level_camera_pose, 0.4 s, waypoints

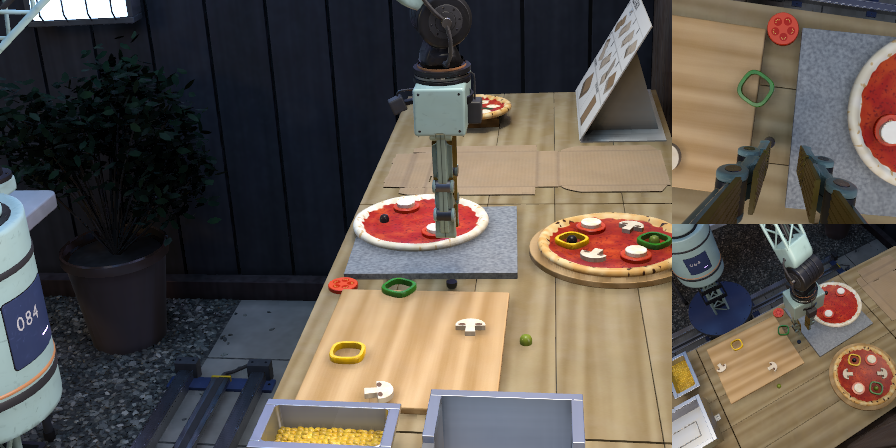R 131 659 1565, -1 100 1, 20 -1 98, 34. Camera 780, -3 39 92, 100 8 0
R533665641499600501520499598034

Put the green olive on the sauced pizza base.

R548670604500600500520500598034
